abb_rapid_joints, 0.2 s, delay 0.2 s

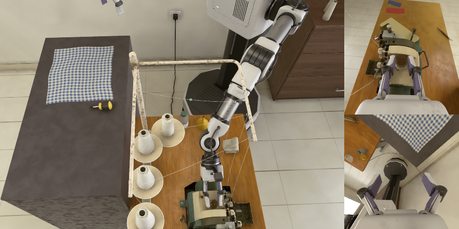R joints 152 6 78 0 -74 0, 584 -277 469, 0 9 -100, -5 -100 -9, 96. L joints 104 9 48 -75 -33 98, 826 470 195, 52 60 -61, 75 -66 0, 30. Torso joints 657. Camera 1110 535 1196, -38 -36 -85, -68 73 0
T_ROB_R: MoveAbsJ [152.4,5.8,78.4,-0.1,-73.9,0.1], vmax, fine, tool0;
T_ROB_R: g_MoveTo 96.0;
T_ROB_L: MoveAbsJ [103.6,8.8,48.4,-75.3,-33.4,98.4], vmax, fine, tool0;
T_ROB_L: g_MoveTo 29.6;
Set_torso [657.4];

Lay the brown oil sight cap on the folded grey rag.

T_ROB_R: MoveAbsJ [152.5,5.8,78.5,-0.1,-73.9,0.1], vmax, fine, tool0;
T_ROB_L: MoveAbsJ [93.2,5.8,24.4,-58.2,-51.2,88.2], vmax, fine, tool0;
T_ROB_L: g_MoveTo 0.0;
